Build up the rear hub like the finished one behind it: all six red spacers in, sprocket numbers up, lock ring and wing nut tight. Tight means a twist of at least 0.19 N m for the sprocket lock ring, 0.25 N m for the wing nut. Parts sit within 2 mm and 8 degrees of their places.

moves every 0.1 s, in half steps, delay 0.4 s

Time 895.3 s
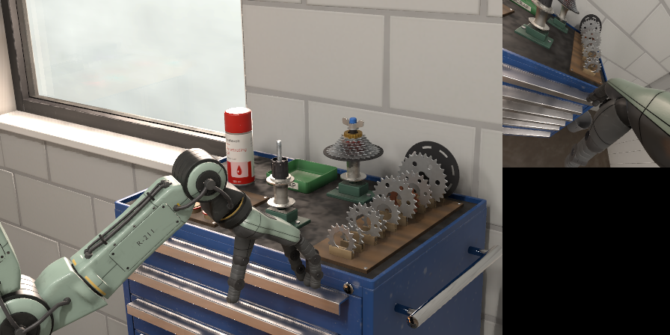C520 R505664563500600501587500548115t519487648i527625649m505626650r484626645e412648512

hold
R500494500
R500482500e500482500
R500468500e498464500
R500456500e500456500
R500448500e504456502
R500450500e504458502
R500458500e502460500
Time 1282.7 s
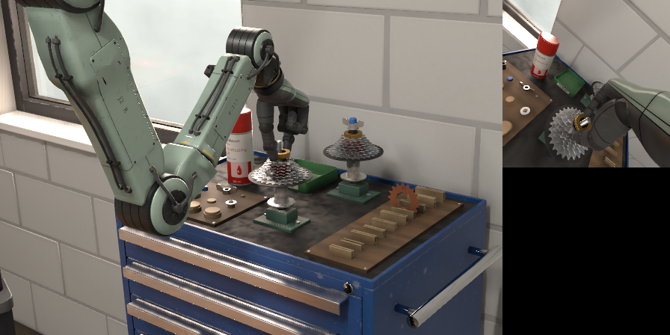C520 R511628641500600501552499586021t519529649i520583650m508554576r486552568e459622556

hold
hold
hold
R500500500
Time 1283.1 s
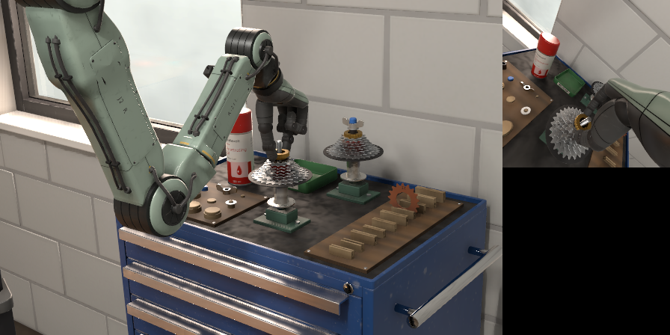C520 R511629641500600501552499586021t519529649i520583650m508554576r486552568e459622555

R500502500
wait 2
R500502500
hold
R500502500
R500502498
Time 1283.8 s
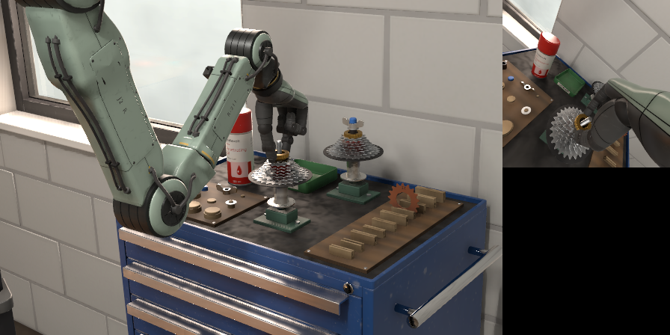C520 R511629641500600501552499586021t519529649i520583650m508554576r486552568e459622555

R500504498
R500504500
R500500500
hold
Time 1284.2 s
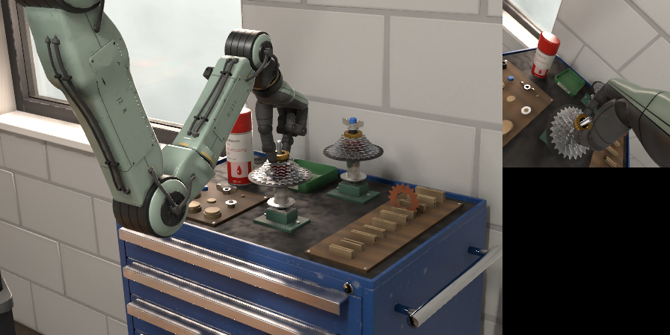C520 R511629641500600501552499586021t519529649i520583650m508554576r486552568e459622555

hold
hold
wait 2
Rt501507499i501493499m500500501r500500501
Rt500498500i500502500m500500502r500499502
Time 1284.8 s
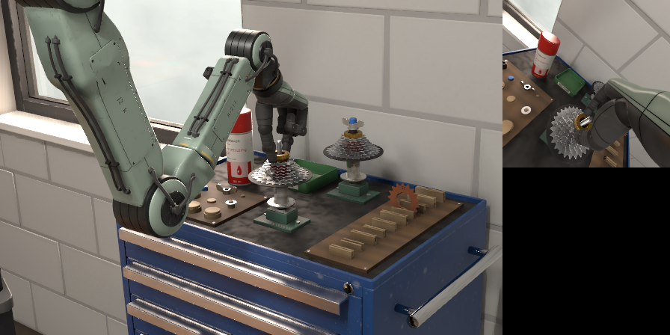C520 R511629641500600501552499586021t520529649i520583650m508554576r486552568e459622555

Rt499495500i500505500m500500503r500499503
Rt493497500i506503500m500500503
R500500500t485501500i514499500m500500503r500500502
Rt480508500i519492500r500500502
Rt483511500i516490500m500500502
Rt493510500i508490500r500500502
Rt502510500i499491499m500500502
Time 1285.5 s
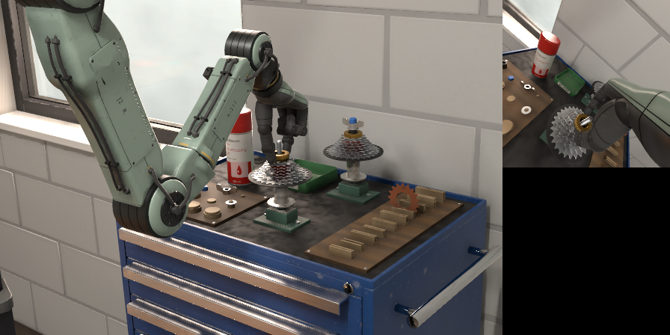C520 R511629641500600501552499586026t517525649i522587650m508554579r486551571e459622555

Rt507510500i494490498
Rt508506500
Rt508505500i495495498
Rt509503500i494496498r500499501
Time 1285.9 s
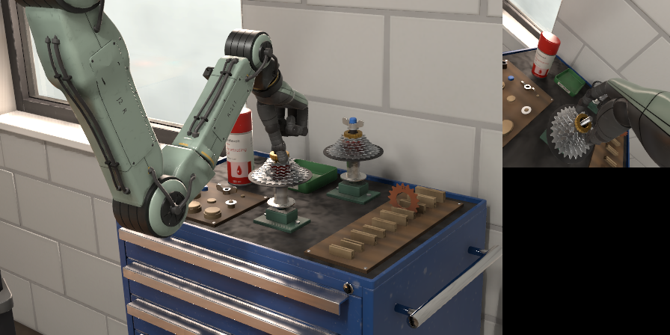C520 R511629641500600501552499586012t496535649i543577650m508554581r486551573e459622555

Rt511503500i493497498
Rt512503499i492497498m500500501r500500501
Rt513503499i491497498
Rt513505498i490496498
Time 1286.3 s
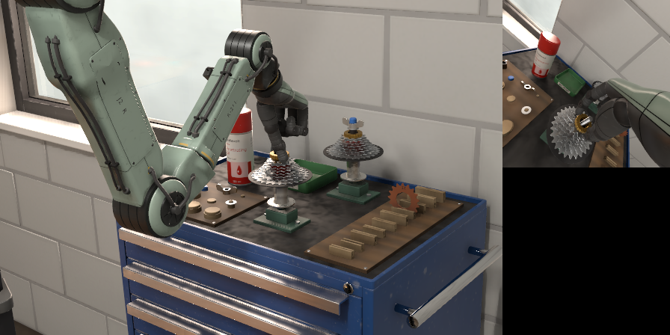C520 R511629641500600501552499586007t499538649i539573650m508554583r486551574e459622555

Rt513506498i491494498
Rt511508498i493493498
Rt506499500i495501500
Rt503497500i498503500
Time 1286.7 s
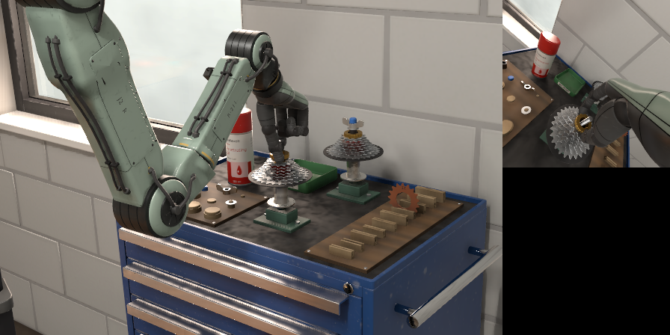C520 R511630641500600501552499586015t507532649i532580650m508554583r486551575e459622555

Rt502495500i500505500
Rt497497500i503503500
Rt489500500i511500500
Rt481506500i517494500
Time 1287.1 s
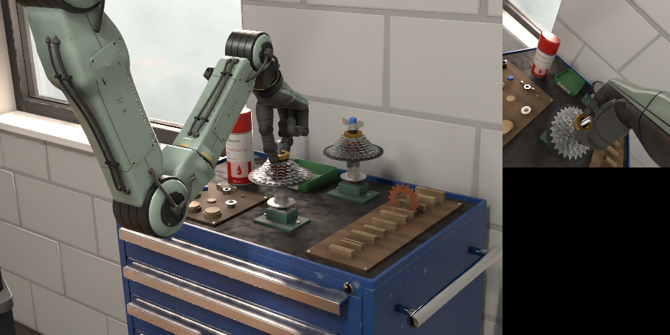C520 R511629641500600501552499586022t518528649i520584650m508554583r486551575e459622555

Rt481510500i518490500
Rt489511500i511490500
Rt499510499i502491499
Rt506511500i496491499
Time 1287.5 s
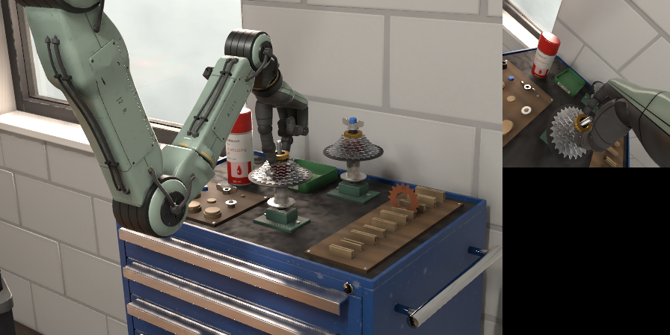C520 R511629641500600501552499586027t514525649i525587650m508554583r486551575e459622555

Rt508509500i494491498
Rt508505500i495494498
Rt508504500i494495498
Rt510503500i493496498
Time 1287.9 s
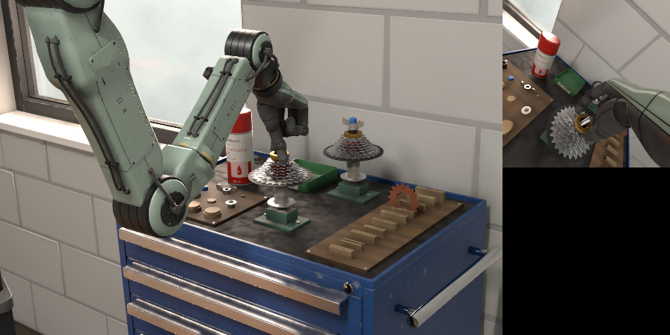C520 R511629641500600501552499586007t498538649i541574650m508554583r486551575e459622555

Rt512503499i492497498
Rt513503499i491497498
Rt514504499i490496498
Rt514506498i491495498
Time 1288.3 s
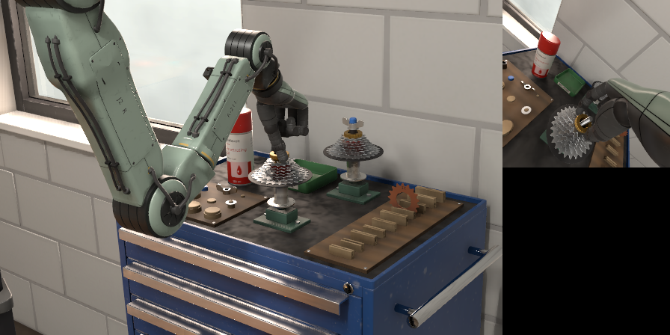C520 R511629641500600501552499586008t500537649i539574650m508554583r486551575e459622555

Rt513508498i493493498
Rt510509498i495492498
Rt504499500i497502500
Rt502496500i499505500
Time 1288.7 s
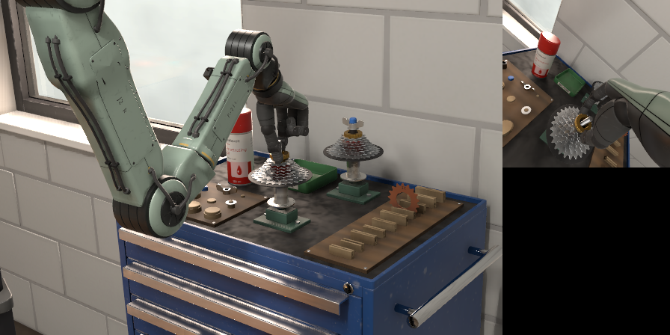C520 R511630641500600501552499586018t509531649i529581650m508554583r486551575e459622555

Rt499496500i501505500
Rt492498500i507502500
Rt483503500i515496500
Rt480509500i519491500
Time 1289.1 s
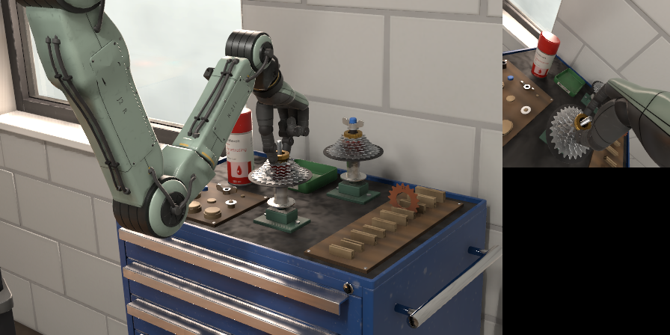C520 R511630641500600502552499586022t519528649i520584650m508554583r486551575e459622555

Rt485511500i514489500
Rt495511499i506491499
Rt504510500i498491499
Rt507510500i494491498
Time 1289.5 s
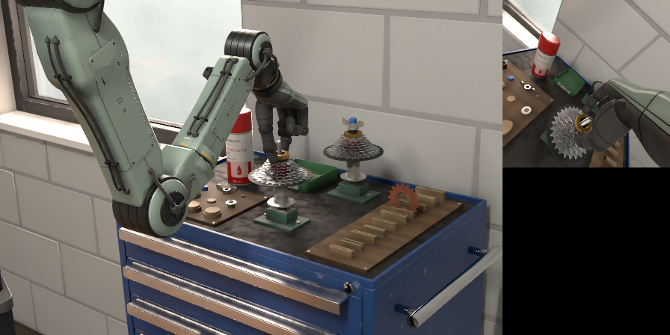C520 R511629641500600501552499586026t510526649i529586650m508554583r486551575e459622555

Rt508506501
Rt508504500i495495498
Rt509503500i494496499
Rt511503499i492497498
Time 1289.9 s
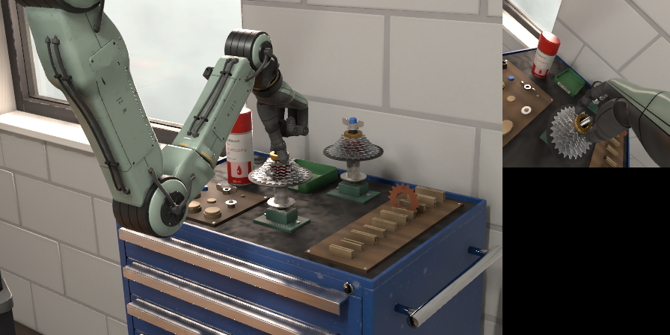C520 R511629641500600501552499586006t498539649i541573650m508554583r486551575e459622555

Rt513503499i492497498
Rt514504499i491497498
Rt514505498i491495498
Rt513507498i491494498
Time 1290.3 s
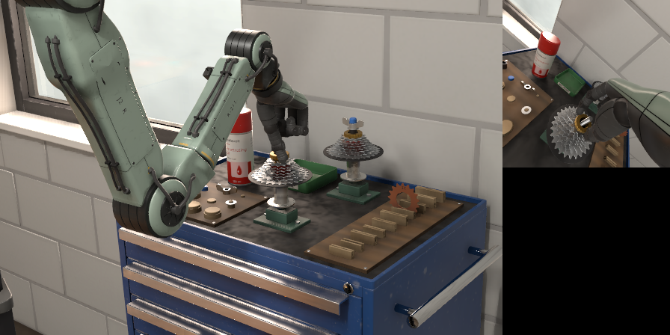C520 R511629641500600501552499586009t500537649i538575650m508554583r486551575e459622555

Rt511508498i493493498
Rt505500500i495501500
Rt503497500i498504500
Rt501496500i500505500
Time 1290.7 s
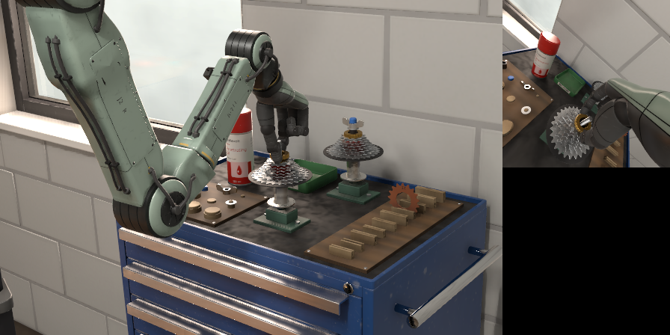C520 R511629641500600501552499586018t511530649i528581650m508554583r486551575e459622555

Rt496497500i505503500
Rt487501500i513499500
Rt481507500i519493500
Rt481511500i517490500
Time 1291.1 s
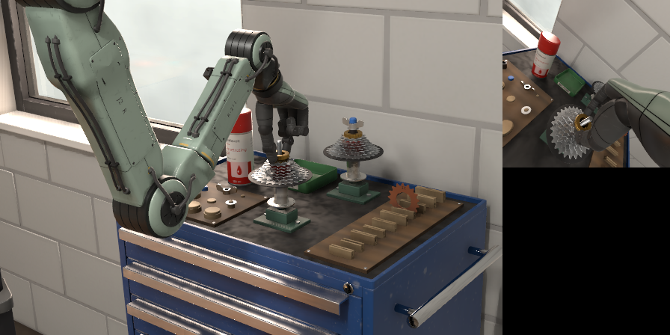C520 R511629641500600501552499586023t519528649i520585650m508554583r486551575e459622555

Rt491510500i509490500
Rt501510500i500491499
Rt507511500i495490498
Rt507509500i494491498
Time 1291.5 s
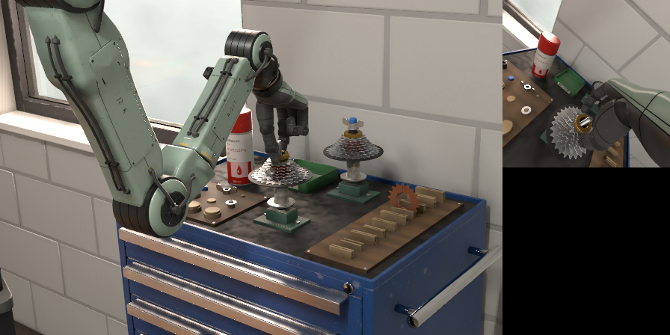C520 R511629641500600501552499586023t506527649i534585650m508554583r486551575e459622555

R500500500t508505500i495494499
Rt509504500i494496499
Rt511503499i493497498
Rt512503499i492497498
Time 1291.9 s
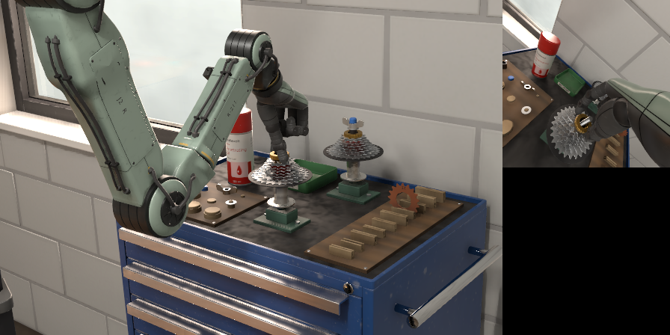C520 R511629641500600501552499586006t498538649i541573650m508554583r486551575e459622555

Rt513504499i491497498
Rt514505499i490496498
Rt513507498i490494498
Rt512508498i493493498
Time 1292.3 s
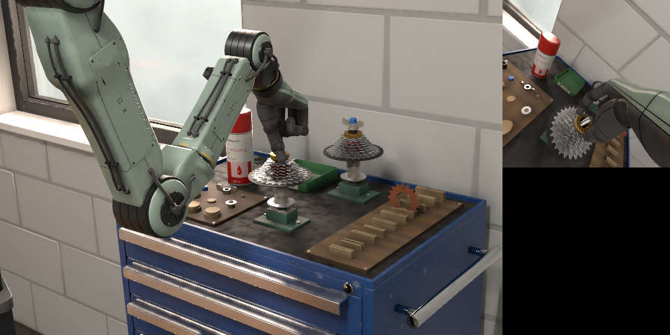C520 R511629641500600501552499586011t502536649i537576650m508554583r486551575e459622555

Ri496492498
Rt503498500i498503500
Rt501495500i499505500
Rt498496500i502504500
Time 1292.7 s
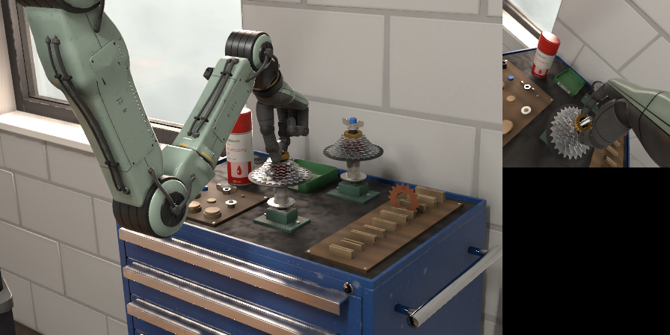C520 R511630641500600502552499586019t514530649i525582650m508554583r486551575e459622555

Rt490499500i509501500
Rt483505500i517496500
Rt481510500i519491500
Rt487511499i513490499
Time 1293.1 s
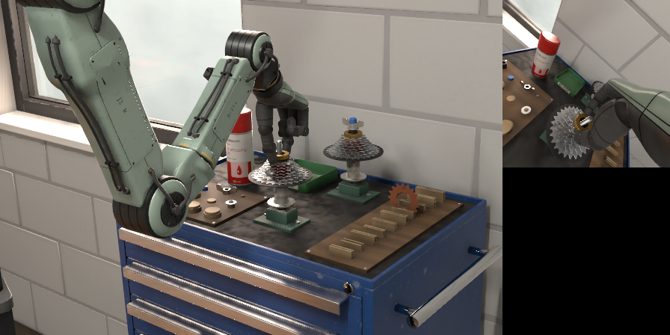C520 R511629640500600501552499586024t519527649i520585650m508554583r486551575e459622555

Rt496510499i503491499
Rt505510500i496491499
Rt508509500i494490499
Rt508505500i495494499
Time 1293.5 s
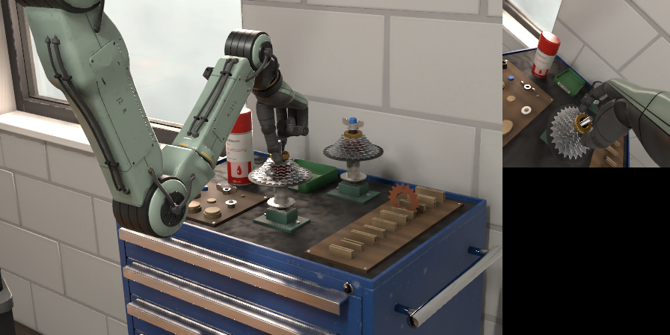C520 R511629641500600501552499586020t502529649i538582650m508554583r486551575e459622555

Rt508504500i495495498
Rt510503500i494496498
Rt511503500i492497498
Rt513503499i491497498
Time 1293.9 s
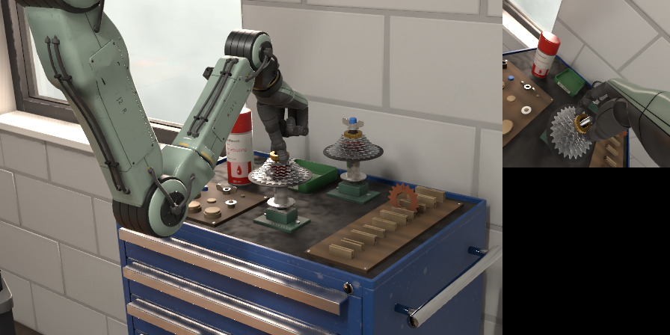C520 R511629641500600501552499586006t499539649i540573650m508554583r486551575e459622555

Rt514504499i490496498
Rt514505498i491495498
Rt513507498i492494498
Rt511509498i494492498
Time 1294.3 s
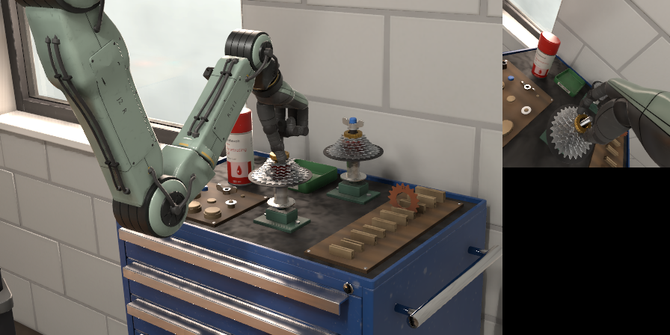C520 R511629641500600501552499586013t503534649i535578650m508554583r486551575e459622555

Rt505499500i496501500
Rt503496500i499504500
Rt501496500i501505500
Rt494498500i506502500
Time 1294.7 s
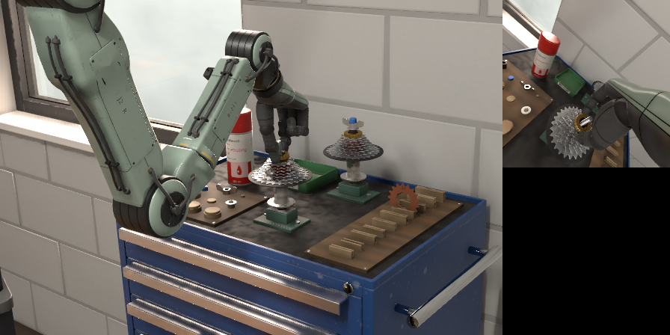C520 R511630641500600501552499586020t514529649i524582650m508554583r486551575e459622555

Rt485502500i514498500
Rt480508500i519492500
Rt483511499i516490500
Rt493511499i507490499
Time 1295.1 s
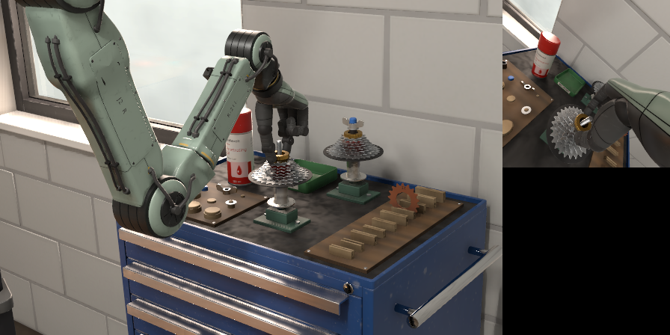C520 R511629641500600501552499586026t519526649i520586650m508554583r486551575e459622555

Rt502510500i498491499
Rt507510500i494490498
Rt508506501
Rt508505501i495495499
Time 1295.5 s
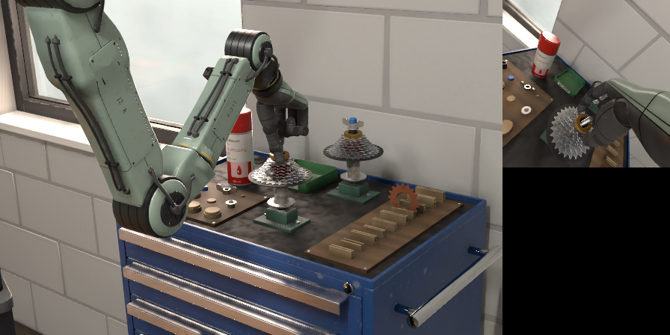C520 R511629641500600501552499586017t498531649i541580650m508554583r486551575e459622555

Rt509504500i494496499
Rt511503499i493497498
Rt513503499i492497498
Rt514504499i491496498
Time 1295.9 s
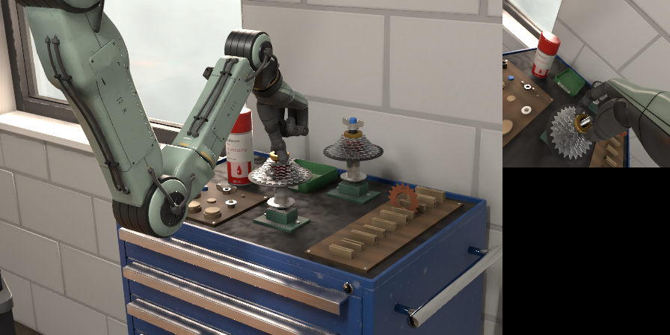C520 R511629640500600501552499586006t499538649i540573650m508554583r486551575e459622555

Rt514505498i490495498
Rt513506498i491494498
Rt511508498i493493498
Rt506499500i495501500
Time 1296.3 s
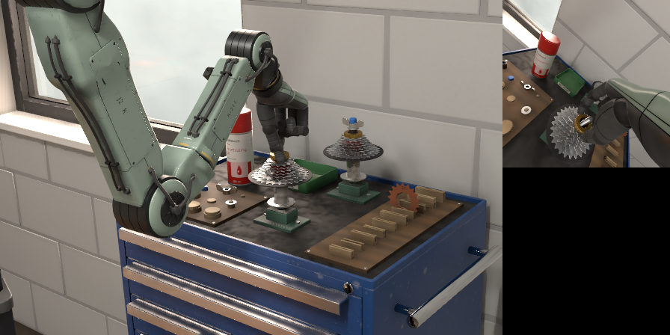C520 R511629641500600501552499586015t506533649i533579650m508554583r486551575e459622555

Rt503497500i498504500
Rt501496500i499505500
R500500500t497497500i503503500
Rt489500500i511500500
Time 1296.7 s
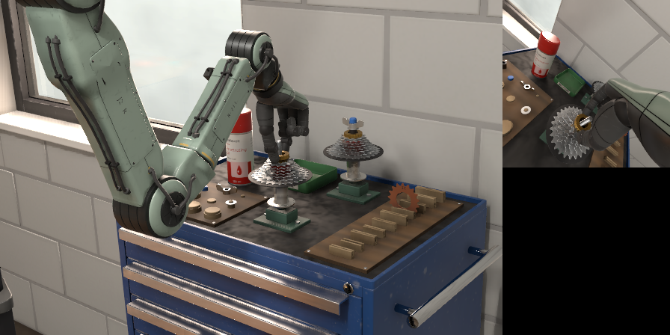C520 R511630641500600501552499586020t516529649i522582650m508554583r486551575e459622555

Rt482506500i518494500
Rt481510500i518490500
Rt489511499i511490499
Rt499510500i502491499
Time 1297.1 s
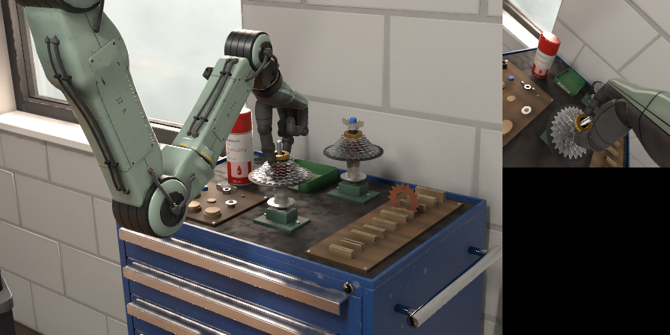C520 R511629641500600501552499586027t517525649i522587650m508554583r486551575e459622555

Rt505510500i495491499
Rt507509500i493491499
Rt508505500i495494499
Rt508504500i495495498
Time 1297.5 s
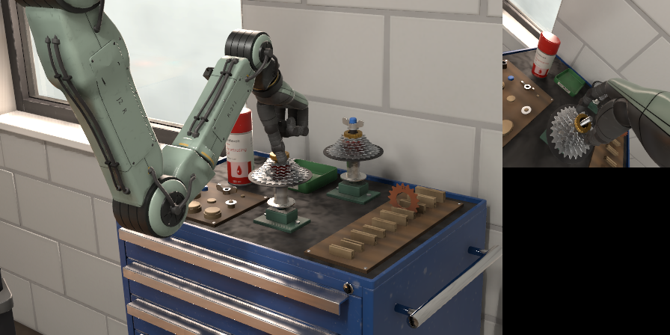C520 R511629641500600501552499586011t497535649i543576650m508554583r486551575e459622555

Rt508501499i495498498
Rt510501499i493499498
Rt512501499i492499498
Rt513502499i492499499
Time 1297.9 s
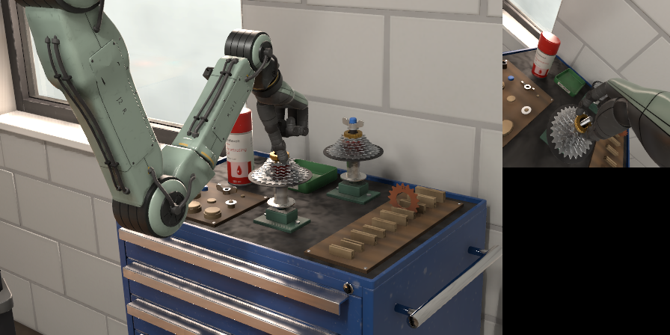C520 R511629641500600501552499586004t501540649i538572650m508554583r486551575e459622555

Rt513503499i492497499
Rt511505499i492496499
Rt509506499
Rt503495500i497505500
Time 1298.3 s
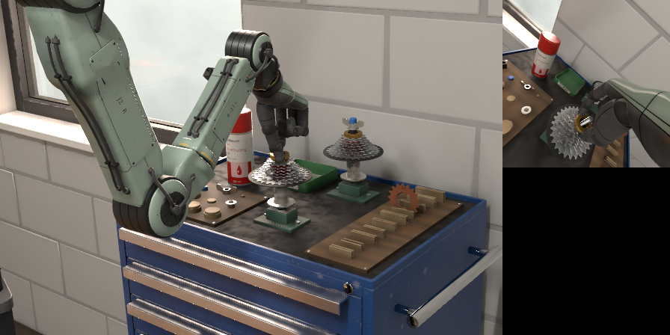C520 R511630641500600501552499586012t508534648i530577649m508554583r486551575e459622555

Rt501493500i499507500
Rt499493500i501507500
Rt492497500i507503500
Rt484503500i515497500
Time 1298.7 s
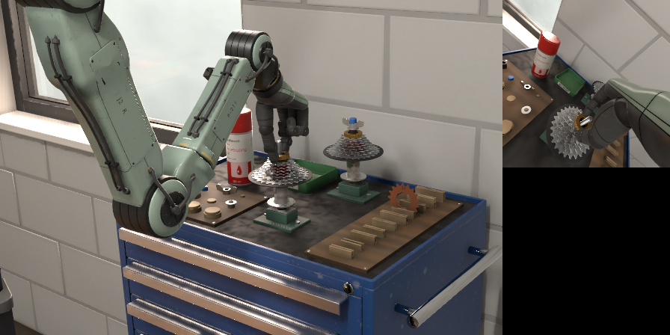C520 R511630640500600501552499586016t518532649i521580650m508554583r486551575e459622555

Rt480509500i519491500
Rt485511500i514489500
Rt494510500i505491500
Rt503510500i497491499
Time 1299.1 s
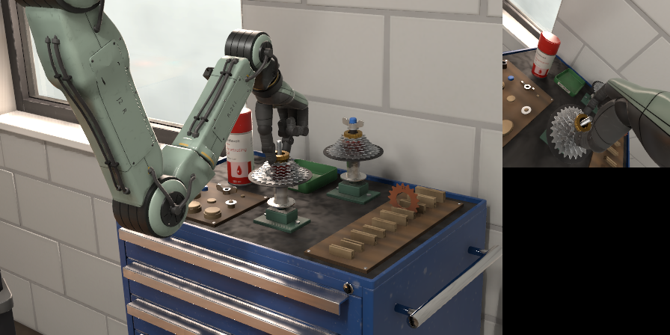C520 R511629641500600501552499586026t514525649i526587650m508554583r486551575e459622555

Rt507510500i494491498
Rt508506500
Rt508504500i495495498
Rt510503500i494496498
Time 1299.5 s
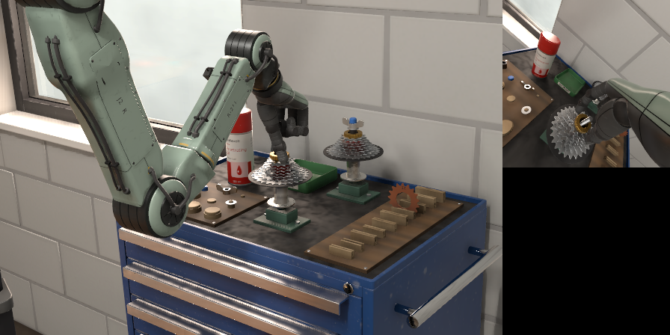C520 R511629641500600501552499586009t497537649i542575650m508554583r486551575e459622555

Rt511503499i492497498
Rt513503499i492497498
Rt513503499i491496498
Rt514504499i491495498
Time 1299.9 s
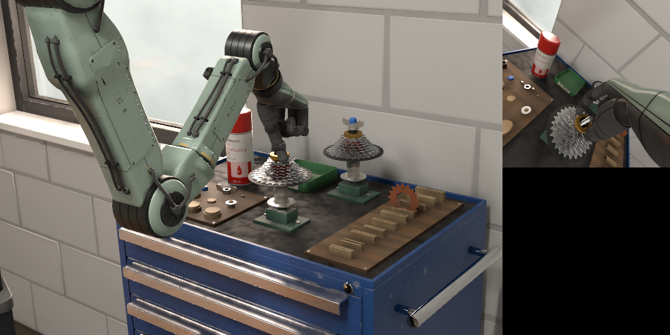C520 R511630641500600501552499586008t500537649i539575650m508554583r486551575e459622555

Rt512506498i491494498
Rt510507498i493493498
Rt505498500i496501500
Rt502496500i499504500
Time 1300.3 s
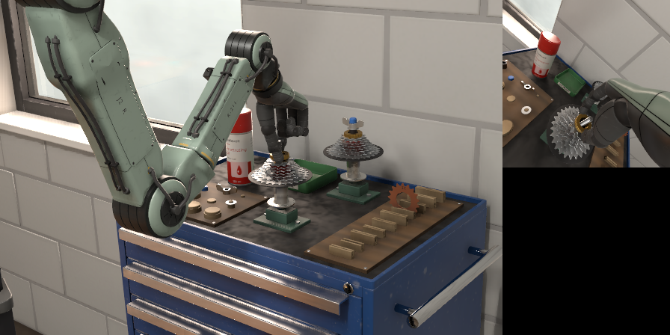C520 R511630641500600501552499586015t508533649i531580650m508554583r486551575e459622555

Rt501495500i500505500
Rt495497500i504503500
Rt486501500i512499500
Rt480507500i518493500
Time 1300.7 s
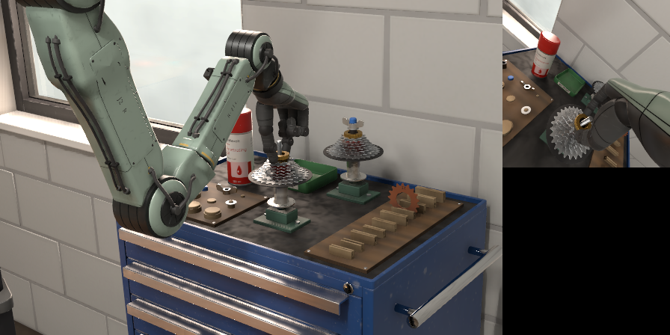C520 R511630641500600501552499586021t519529649i520584650m508554583r486551575e459622555

Rt482510499i518490500
Rt491510500i509490500
Rt500510500i500491499
Rt507510500i495490498
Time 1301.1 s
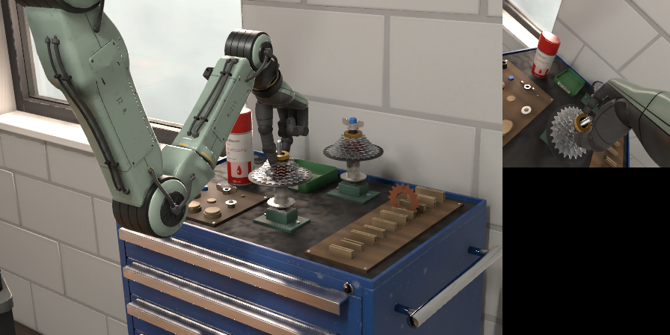C520 R511629641500600501552499586026t513525649i526587650m508554583r486551575e459622555

Rt508509500i494491498
Rt508505500i495494499
Rt508504500i495495499
Rt509503500i494496498
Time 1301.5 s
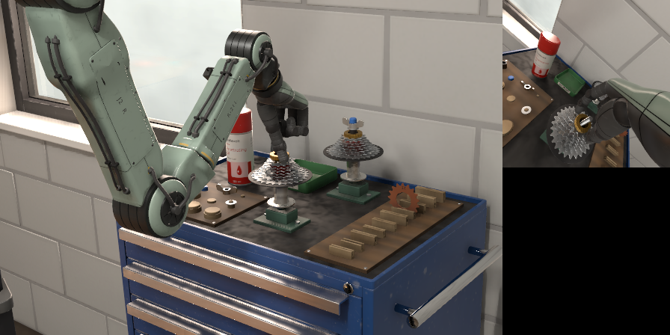C520 R511629641500600501552499586009t497537649i542575650m508554583r486551575e459622555

Rt510504500i494496498
Rt510504499i493496498
Rt511504499i493496498
Rt511505499i494495498
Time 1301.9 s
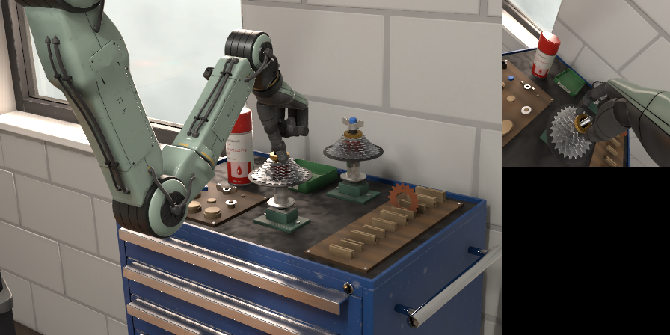C520 R511629641500600501552499586007t500538649i539574650m508554583r486551575e459622555

Rt510506499i495494498
Ri496494498
Rt501498500i499503500
Rt499495500i501505500
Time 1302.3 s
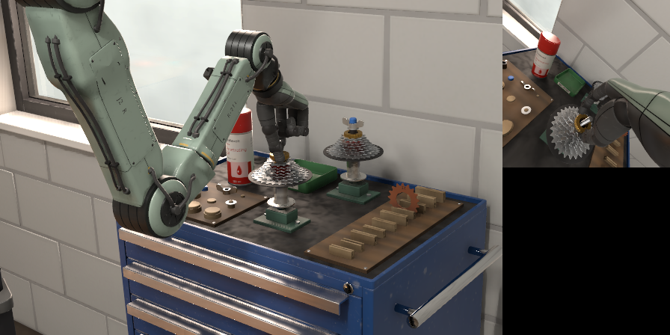C520 R511630641500600502552499586015t507532649i532579650m508554583r486551575e459622555

Rt497496500i503504500
R500500500t493500500i506500500
Rt489505500i510495500
Rt489509500i511492500
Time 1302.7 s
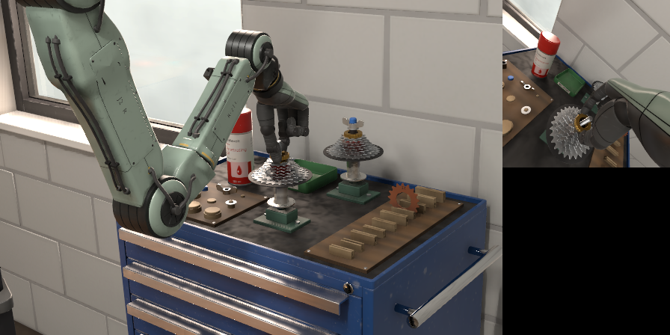C520 R511630641500600502552499586019t510530649i528582650m508554583r486551575e459622555

Rt493509499i507492499
Rt500508500i501493499
Rt506509500i496492499
Rt508509500i494491499
